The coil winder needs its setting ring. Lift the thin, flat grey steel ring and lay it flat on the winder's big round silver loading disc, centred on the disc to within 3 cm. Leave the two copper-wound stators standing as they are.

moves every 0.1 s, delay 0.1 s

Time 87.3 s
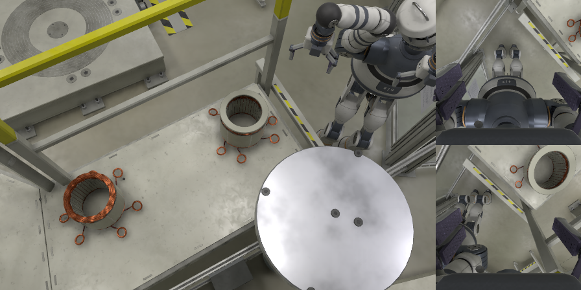C567 R577762435500600500405500532120e631738457 L659762408500600500405500532120e714738428

hold
R496503497500500501500 L506500498
R491509493501500503497 L515500495e517498494
R482518487502500505507 L527500491e529497489
R474528481503500508506 L538500487e538498487
R468536479503500511500 L539499487e538500489
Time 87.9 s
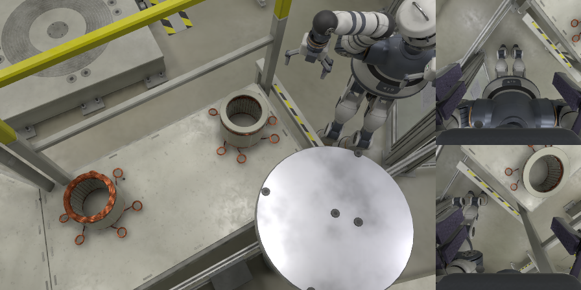C567 R571767431495600502405495532117e630739454 L667762405500600499405500532120e721737426

R467541480504500514506 L531500489e529502491
R468544483504500515500 L519499494e516501495
R471547486504500516500 L508499498
R479538491503500513500e512511486
R491518496e506498503
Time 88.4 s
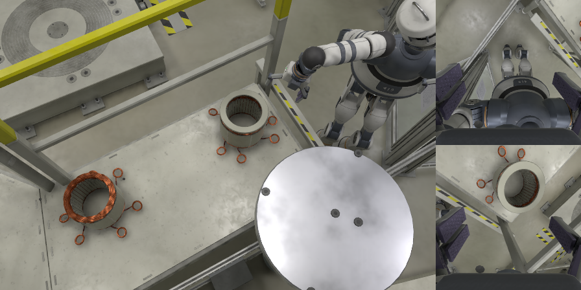C567 R556789423473596510409472531113e632747442 L678762401500600500405500532120e734738422

Re499487517
R501499501500499501500e494484522
R500500500500500501503e492485522
R494515499502500505503e499494509
R487535499504500511503 L500500500
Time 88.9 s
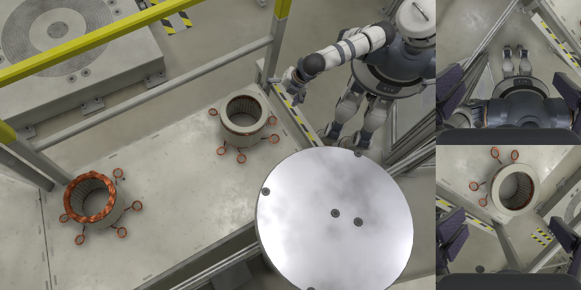C567 R554792422469594511411467531113e631742449 L678762401500600500405500532120e734738422

R485551500505500516503
R487555503506500518497
R491555509506500519500e522522476
R494553513506500519500e514517483
R497539510504499514500e501505495
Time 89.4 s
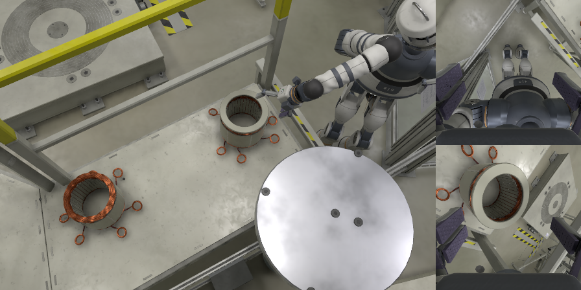C567 R548818424444580520424441527116e638750440 L678762401500600500405500532120e734738422

R500519504502499506505e489492507
Re481483517
Re476481521
R500502501e474484520
Re472485522
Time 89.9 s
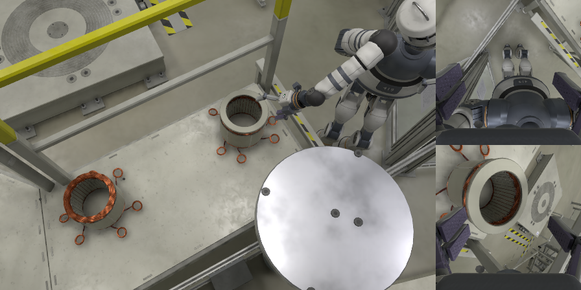C567 R548825426437574522430433524111e633746443 L678762401500600500405500532120e734738422

Re469486523
Re465489524
R500502500500500501503e465493523
R500519506502500506503e486505497
R500536512504500512496e514519465
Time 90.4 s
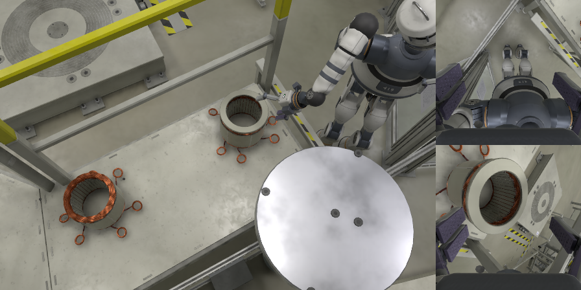C567 R548826426436574522430432524114e617740455 L678762401500600500405500532120e734738422

R502537514504500512500
R503527511503499509500e520522467
R502515507502499505500e509513483
Re502505494
R500500500
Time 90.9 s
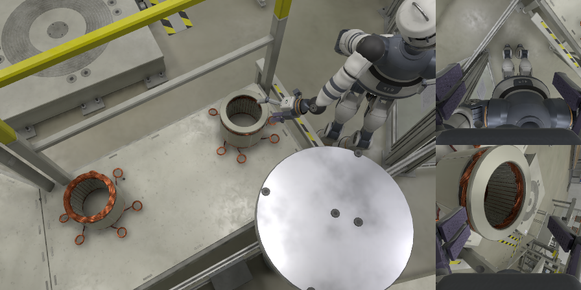C567 R548840431425561525442421520110e624750440 L678762401500600500405500532120e734738422

hold
hold
hold
hold
R500508501
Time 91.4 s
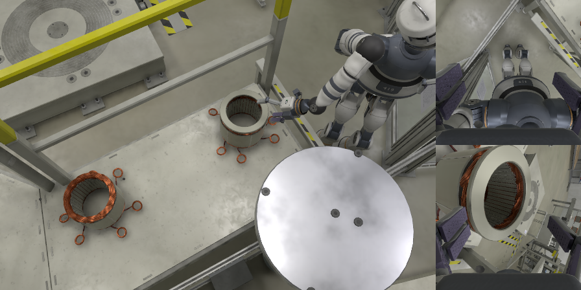C567 R548839431425562525442421520110e624750440 L678762401500600500405500532120e734737422

R500517501
R501530500
R501539500
R501543501e494532475
R501542501e488530480
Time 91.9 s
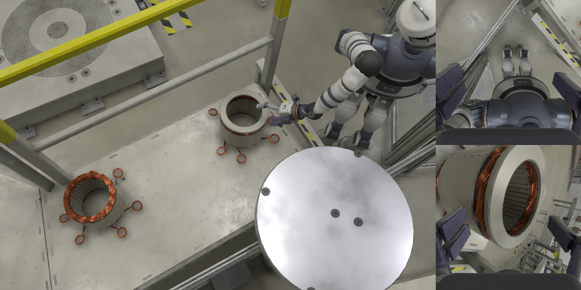C567 R548853432425561526442421520110e624758431 L678762401500600500405500532120e734737422

R502536501
R502529500
R506518497
R511511496e499505498
R517505495e498497502
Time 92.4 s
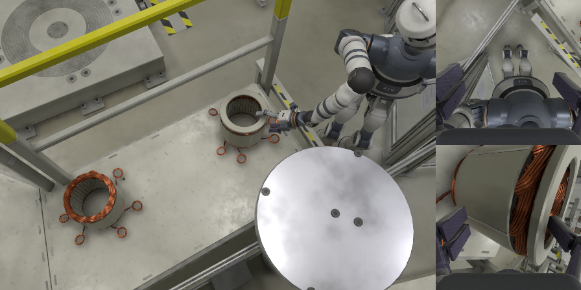C567 R550868431425561525442421520110e622771423 L678762401500600500405500532120e734738422

R519501494e500495503
R523502493e506496501
R523501491500500499491e505495502
R517500494e502496502
R509496496500500499461
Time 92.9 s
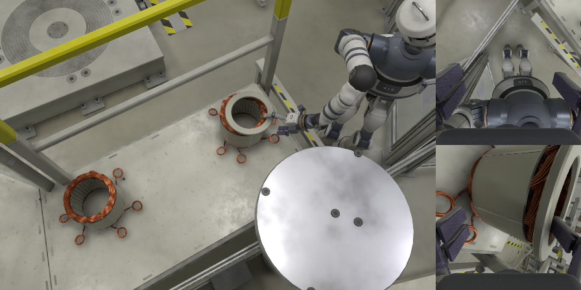C567 R559868429425561526442421520112e622769424 L678762402500600500405500532120e734738422

R499489500
R493485502500499498460
R489485503500499498466
R490487503
R494492502
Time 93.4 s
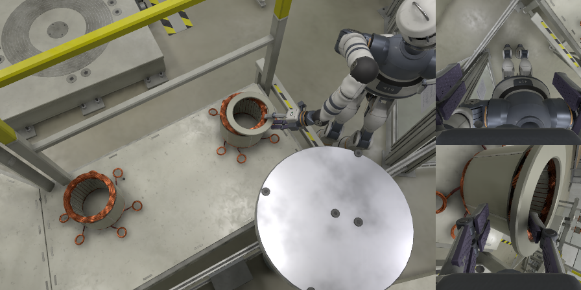C567 R556860429425562525442421520055e622763428 L678762401500600500405500532120e734738422

hold
hold
hold
R497500499
R495500499500500500460
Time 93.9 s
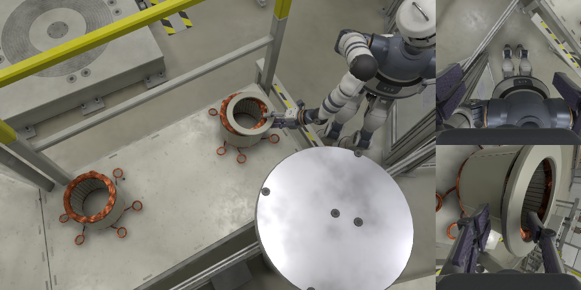C567 R555859430426562525441421520054e621761429 L678762401500600500405500532120e734738422

R496500499500500500460
R498500500500500500460
hold
R500500501500500500460
R500500500500500500465
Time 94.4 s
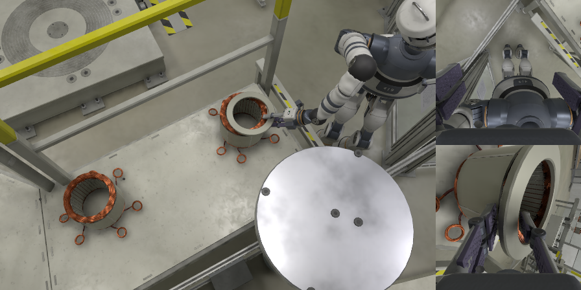C567 R554859430425562525442421520026e620761429 L678762401500600500405500532120e734738422

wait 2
R501500500
R500494500500500499500
R499487500499500497500
R497475500498500495500e487472526
R496467502498500494500
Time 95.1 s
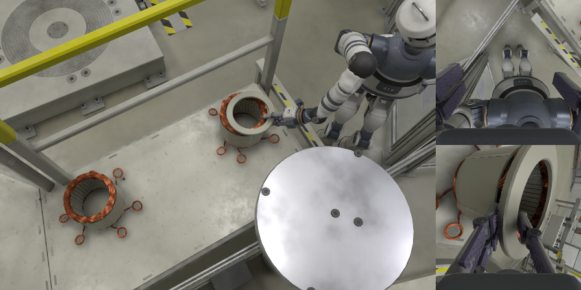C567 R554856430427564525440423520026e620759431 L678762401500600500405500532120e734738422

R493464503498500493500
R490465504498501493500
R487466504497501493500
R485467505497501493500
R481469507498501493500e483485539
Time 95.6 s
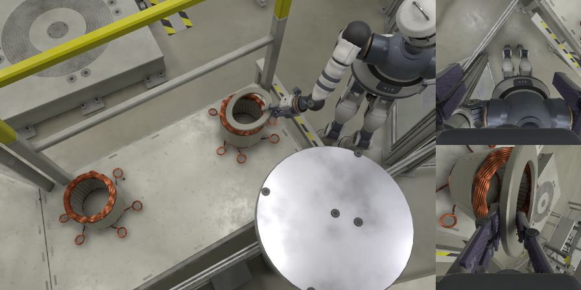C567 R550838431435573522431432523021e612744450 L678762401500600500405500532120e734737422

R479471508498501492500e502490521
R478474509498501492500e516494504
R475473508497501493500e518496497
R478470506e515497496
R482465505499500497500e516498496
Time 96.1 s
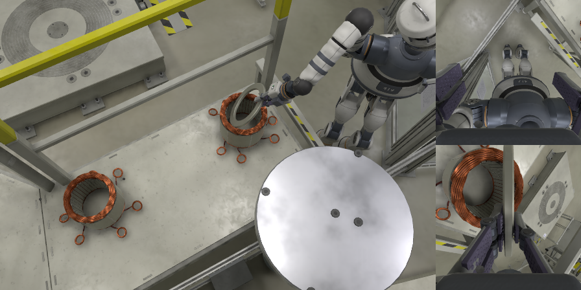C567 R539824435445582519423442526012e614739459 L678762402500600500405500532120e734738422

R487457503e519497496
R492454502e519499494
R494462502e515499495
R495475501e511501495
R497486501
